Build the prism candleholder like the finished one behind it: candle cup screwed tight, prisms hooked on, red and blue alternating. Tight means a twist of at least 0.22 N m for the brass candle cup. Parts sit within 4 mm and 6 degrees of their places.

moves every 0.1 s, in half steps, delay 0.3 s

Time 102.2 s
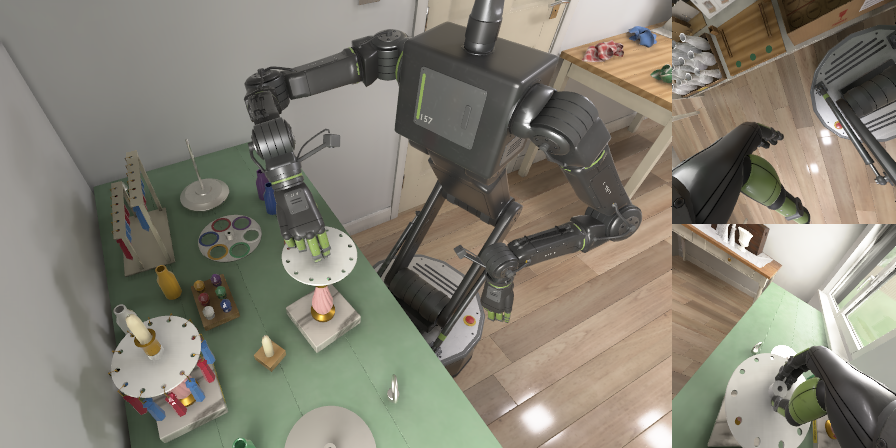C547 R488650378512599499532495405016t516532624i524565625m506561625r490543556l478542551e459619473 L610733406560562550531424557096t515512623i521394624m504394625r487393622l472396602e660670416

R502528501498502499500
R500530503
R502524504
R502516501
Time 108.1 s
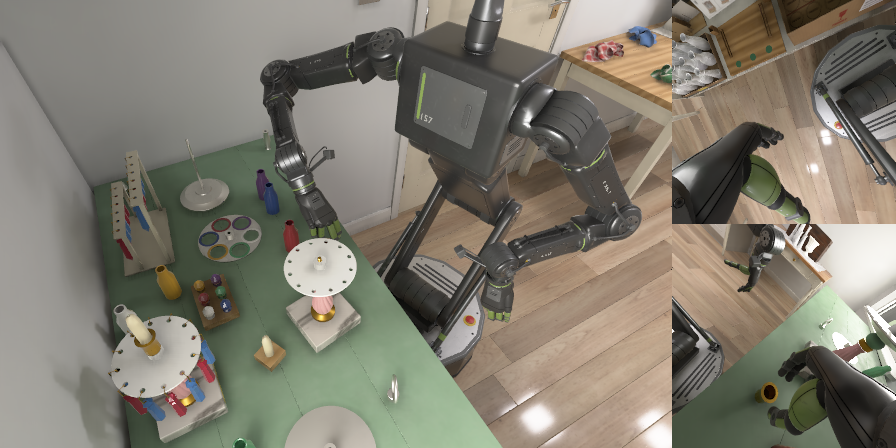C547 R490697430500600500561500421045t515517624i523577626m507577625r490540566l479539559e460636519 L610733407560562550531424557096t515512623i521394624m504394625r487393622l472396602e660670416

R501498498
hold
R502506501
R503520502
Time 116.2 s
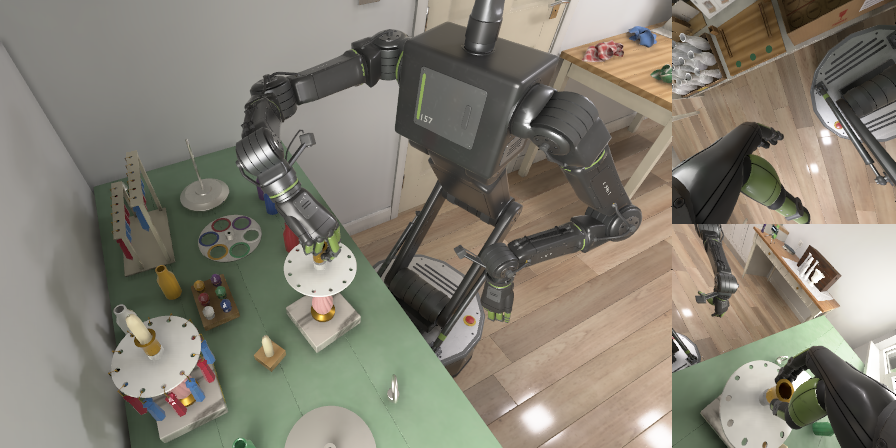C547 R490649378500600500580500440020t516527624i524562626m507564625r490543556l478542551e464617462 L610733406560562550531424557096t515512623i521394624m504394625r487393622l472396602e660671416

hold
hold
R499502502500522500500t500524492i498489496m499490496
R496502502499546502500t500520494i498491497m499491497e481494533
R495502504499568502500t501518495i498492498m499492498
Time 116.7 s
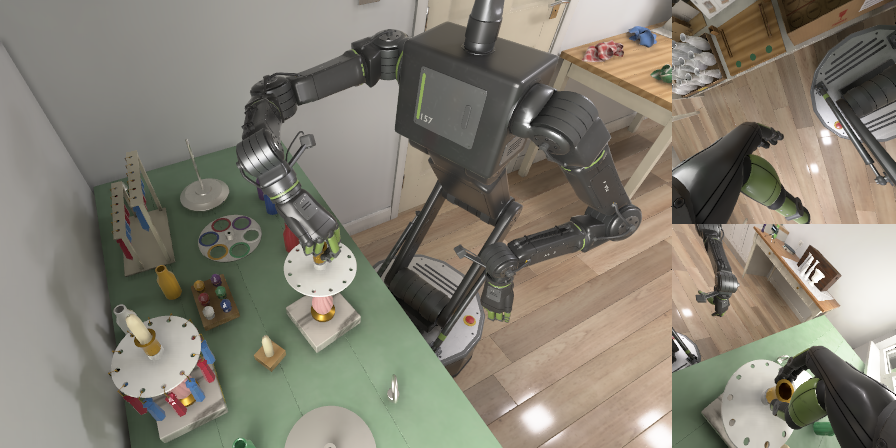C547 R490650378500600500580500440020t516527624i524561625m507563625r490543556l478542551e464618462 L610733406560562550531424557096t515512623i521394624m504394625r487393622l472396602e660671416

R493504503500584503500t502515496i498493498m499493498
R493504503502592501500t502514496
R495502504500590500500t502512497
R495502504499592502500
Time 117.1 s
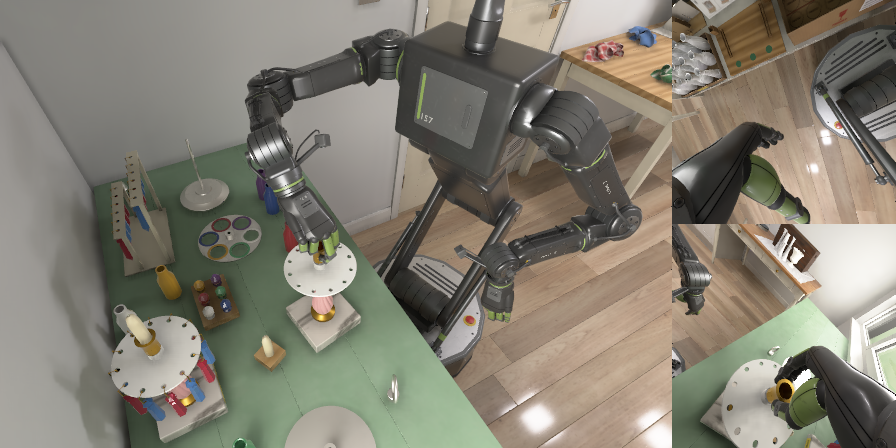C547 R490650378500600500558500419021t513527624i524562625m507564625r490543556l478542551e461617468 L610733406560562550531424557096t515512623i521394624m504394625r487393622l472396602e660670416

R495502504500596503500t503511497m500493497
R495502507500602503500i499492498
R495502507500606503500t502511498
R497500508500606503500t501510498
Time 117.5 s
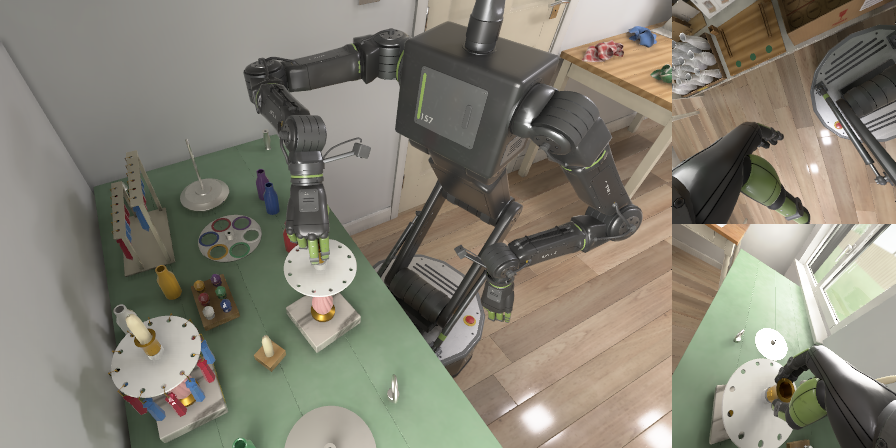C547 R490650378500600500495500400021t514528624i524563626m506564626r490543556l478542551e459612471 L610733406560562550531424557096t515512623i521394624m504394625r487393622l472396602e660670416

R498500506500606503500e550482423
R500500507500600503500e554456428
R499498509500580503500e547450445
R499498509500556503500e536456464
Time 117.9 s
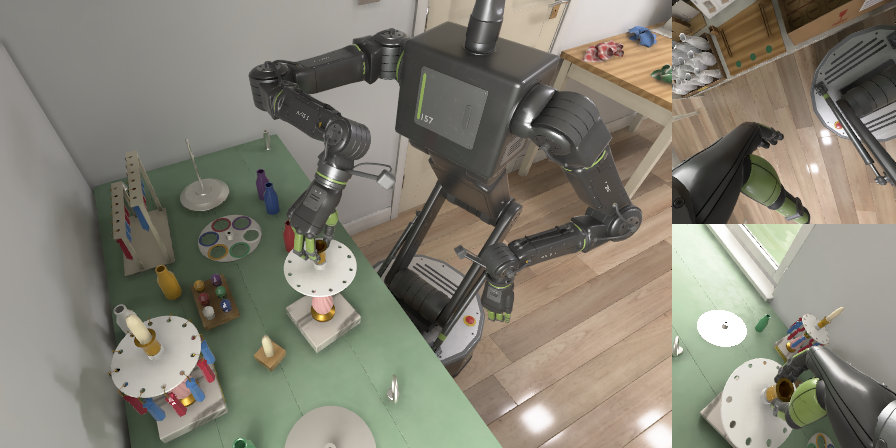C547 R489651378501600500427501431021t515528624i525563626m506564625r490543556l478542551e465610459 L610733406560562550531424557096t515512623i521394624m504394625r487393622l472396602e660670416

R499498509500528503500e521476481
R499498509502510501500m500495498
hold
hold
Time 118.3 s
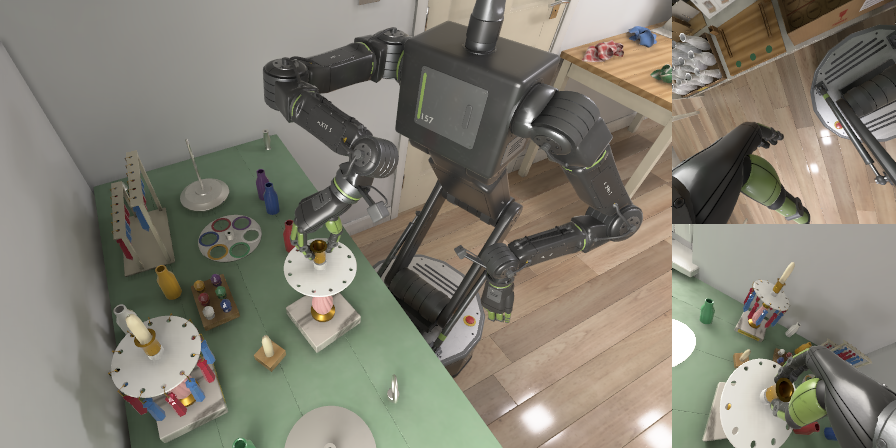C547 R489651378500600500401500484021t515527624i525563626m506564625r490543556l478542551e474601448 L610733406560562550531424557096t515512623i521394624m504394625r487393622l472396602e660670416

Rt500507498i498495498m500497499
Rt500502500i500499500m500499500
Rt500499500i500502500m500502500
Rt500497500i500503500m500504500
Rt499494500i500508500m500508500r500499501l500500501
Rt499492500i500510499m500507500r500498504l500499504
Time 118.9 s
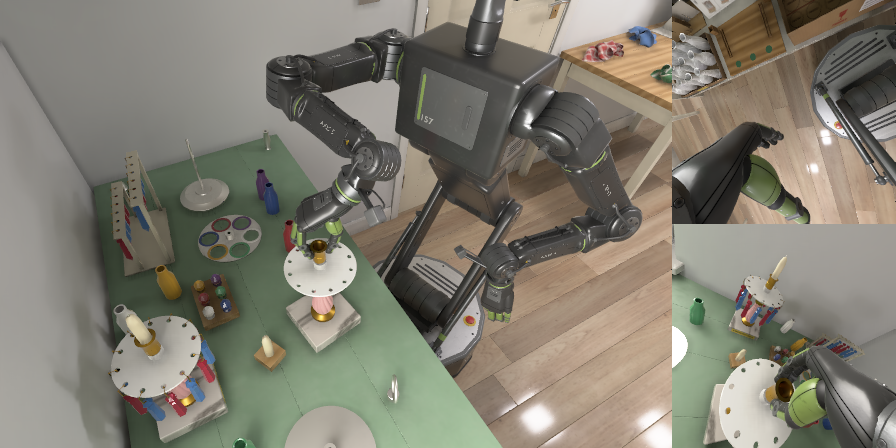C547 R489651379500600500401500488022t516527624i525563626m507564625r490543556l478542551e475600447 L610733406560562550531424557096t515512623i521394624m504394625r487393622l472396602e660671416

Rt499496500i499507499l501497504
R502498501t499500500i499502499r500498506l500499504
R502498501500492500500t500502500i499499500r500500504l500500502
R499498502500472500500r500500504l501500502
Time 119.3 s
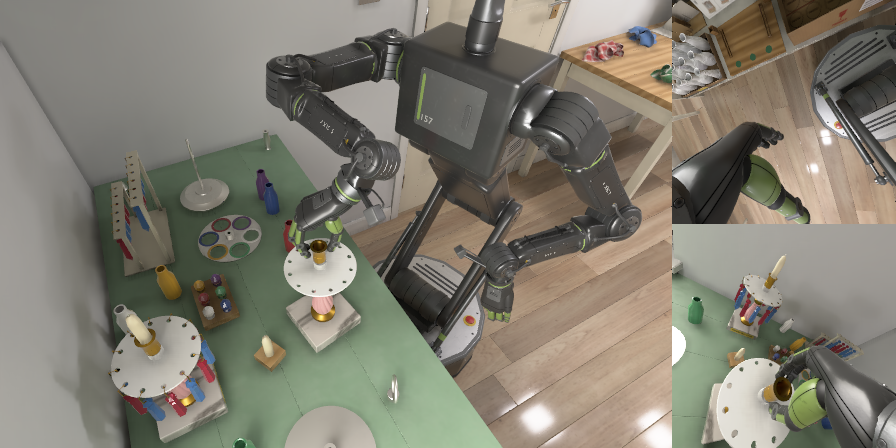C547 R489651379500600500401500488034t515521624i525571626m507571625r490542557l478541552e475600447 L610733406560562550531424557096t515512623i521394624m504394625r487393622l472396602e660671416

R498496503500448500500r500501503l501500502
R498496503500422497500r500500502
R496496502500400497500r500500502l500500502e448500573
R496496502500392497500
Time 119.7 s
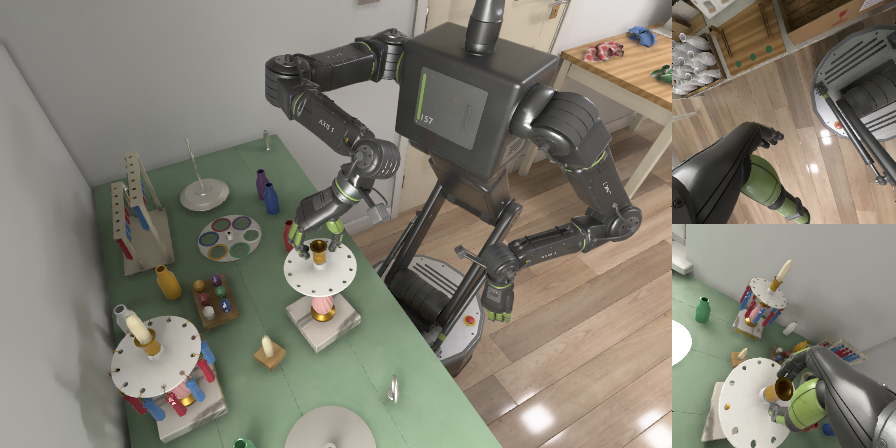C547 R489651379500600501402500479036t515521624i524573625m507572625r490541563l478540556e473600449 L610733406560562550531424557096t515512623i521394624m504394625r487393622l472396602e660671416

R499496502500394497500r500499501
R502498501500402497500l501500501e470512560
R500496500498408499500e480502545
R501494498498412499500l501499501
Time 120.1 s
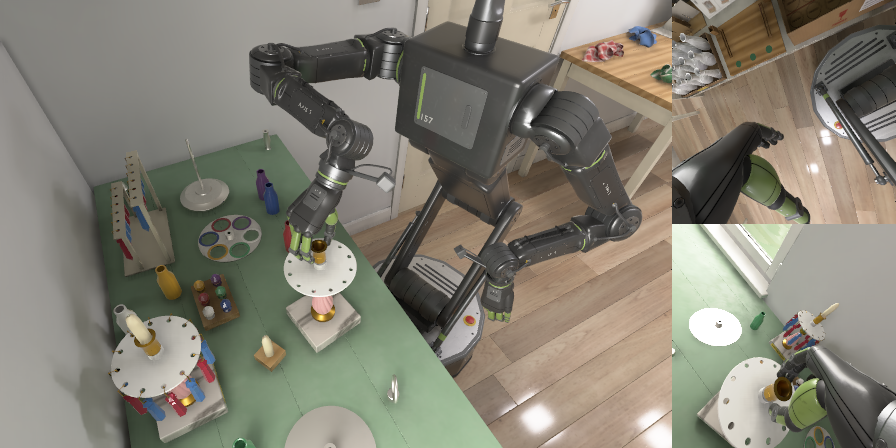C547 R489650379500600501438501422036t515521624i524573625m507572625r490541565l478540558e463600463 L610733406560562550531424557096t515512623i521394624m504394625r487393622l472396602e660670416

R501496498500414497500
R500496500500416497500
R500496500498416499500e508526479
R503496500500414500500
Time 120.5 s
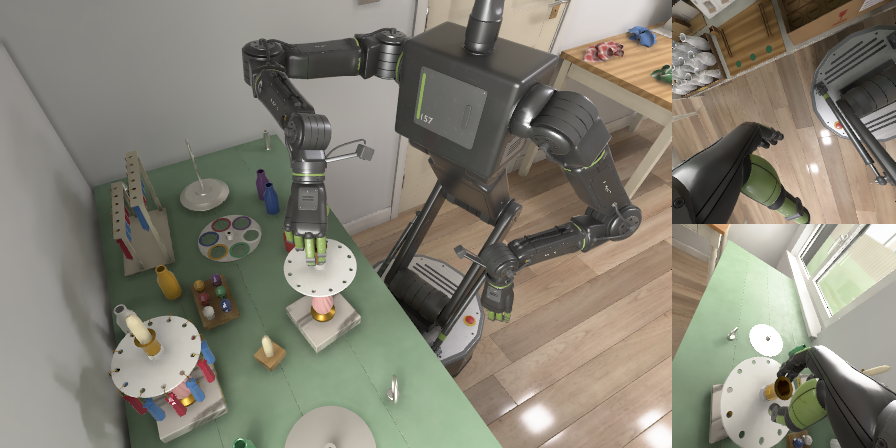C547 R489650379499600501504501400036t515521624i524573625m507572625r490540566l479539559e459603473 L610733406560562550531424557096t515512623i521394624m504394625r487393622l472396602e660670416

R503496500500406500500
R502496501501396498500
R502494501498392499500e558498409 Le500502500
R503494502498392499500
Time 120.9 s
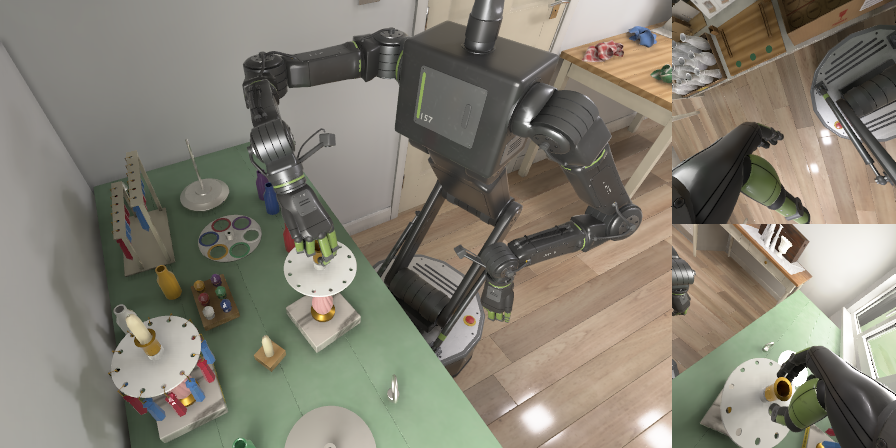C547 R489649378500600500562501422036t515521624i524573625m507572625r490540566l479539560e460609468 L610733406560562550531424557096t515512623i521394624m504394625r487393622l472396602e660670416

R503492502500408500500
R502494504502430501500
R499496504500458503500e549482456
hold
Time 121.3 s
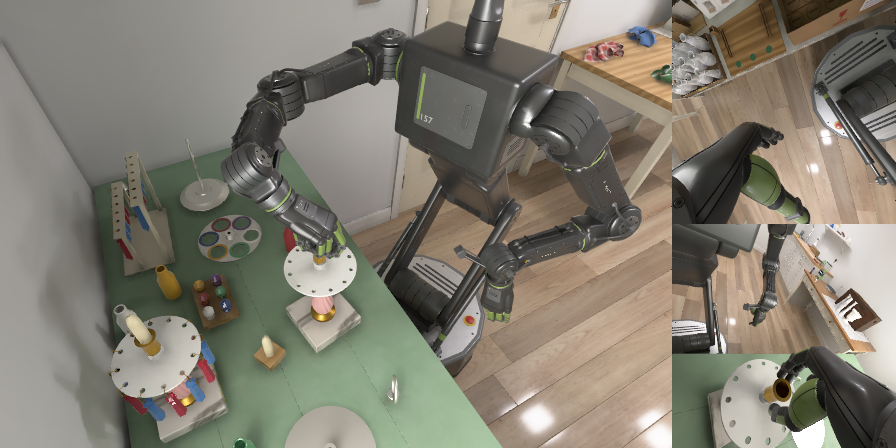C547 R489649378501600500599499489036t515521624i524573625m507572625r490540566l479539560e472610449 L609733406560562550531424557096t515512623i521394624m504394625r487393622l472396602e660670416

hold
hold
hold
R500498500t500505500i500495500m500495500
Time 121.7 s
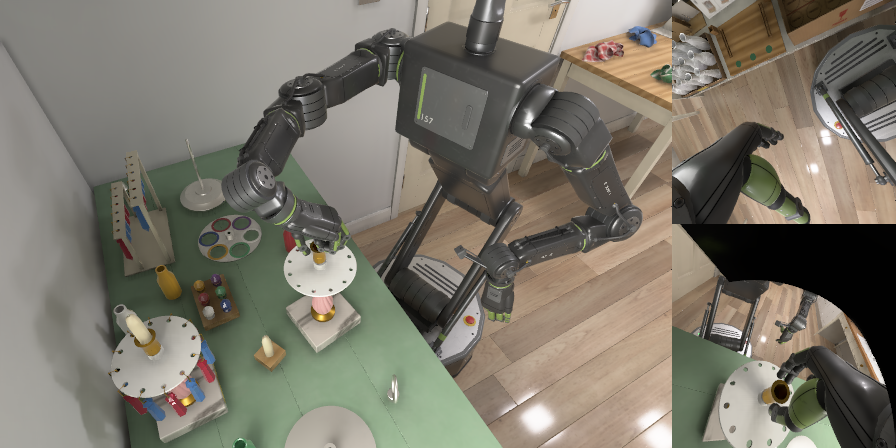C547 R490649378500600500597500524036t515521624i524573625m507572625r490540566l479539560e482607439 L610733406560562550531424557096t515512623i521394624m504394625r487393622l472396602e660670416

R501498498
Rt500505500i500495500m500495500
R500498503500504500500t500499500i500494500m500495500e497492505
R500498503500522500500t500499500i500499500m500495500
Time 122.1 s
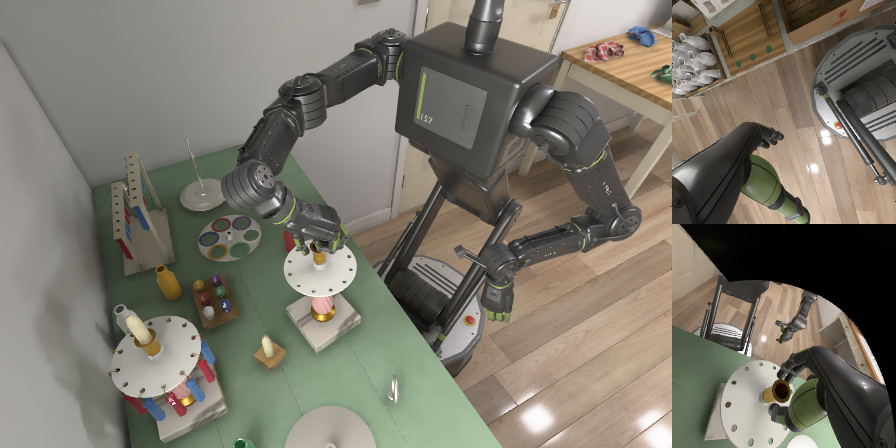C547 R489649378500600500597500523035t515522624i524572626m507571625r490540566l479539560e483607439 L610733406560562550531424557096t515512623i521394624m504394625r487393622l472396602e660670416

R498498503500548500500m500495500
R497500505497576500500m500495500
R497500505497598500500t500504499i499496499m500499499e415504602
R495498507499608502500t501508499i499494499m500497498r500500499l500500499
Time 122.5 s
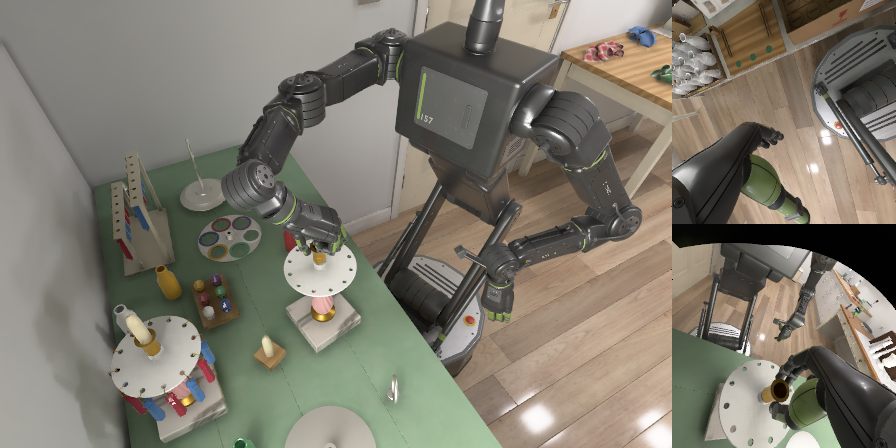C547 R490649377500600501599500517027t515523625i524567626m507565625r490540566l479539560e481606441 L610733406560562550531424557096t515512623i521394624m504394625r487393622l472396602e660670416

R497498508500608500500t501512497i499493498m499495497r500500497l500500497
R498496506497600500500i499493498m499493497l501500497
R498496506497590500500m499492497r500500497e478454555
R498496506497584500500t502509498m500492497r500500497l501501497
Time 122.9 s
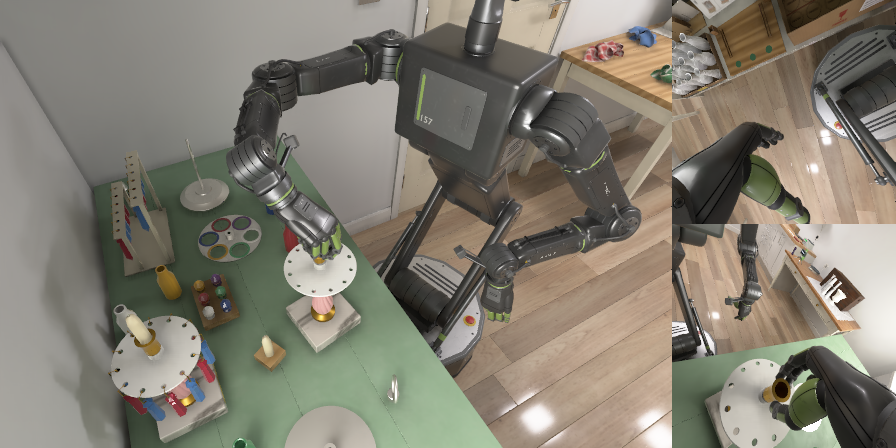C547 R489649378499600501588501452025t515525624i524566625m507565626r490540566l479539559e465607459 L609733406560562550531424557096t515512623i521394624m504394625r487393622l472396602e660671416

R498496506499580502500
R500496507499578502500r500500497
R500496507499578502500r500501497l500500498e510468493
R501496508499584502500e508506479
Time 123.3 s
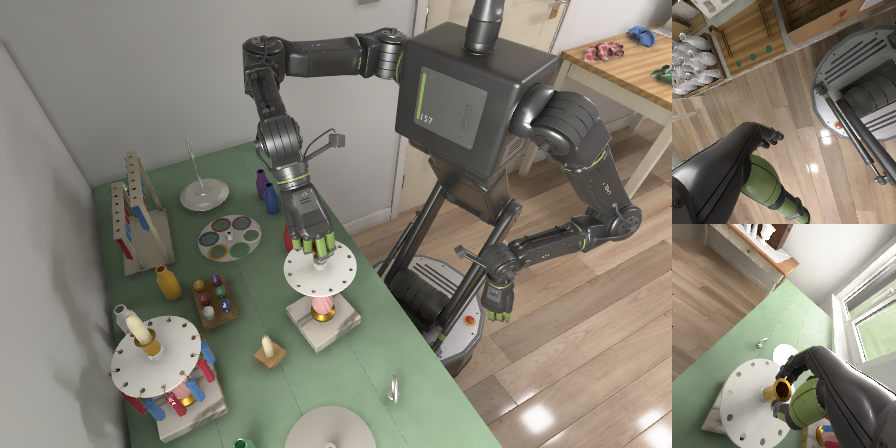C547 R489649378500600501537501407023t514527624i524566625m506564625r490540562l479539556e459598472 L610733406560562550531424557096t515512623i521394624m504394625r487393622l472396602e660670416

R503496507499590502500i499492498r500501497l500500498e513516460
R503496507500598503500
R504496505500606503500
R505494506499612504500t501508498r500501499l500501499e558482416
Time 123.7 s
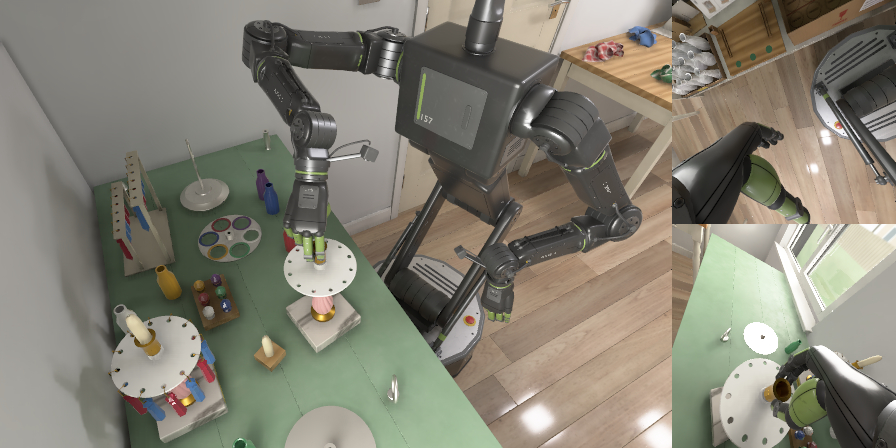C547 R489649379501600500478501402023t515527624i524567625m506565626r490540559l479540553e461593471 L610733406560562550531424557096t515512623i521394624m504394625r487393622l472396602e660670416

R507494505499612504500e569478414
R505494503500612503500e574486417
R506494502500612503500r499501499l500501499e576496424
R508492503500594503500e560522437
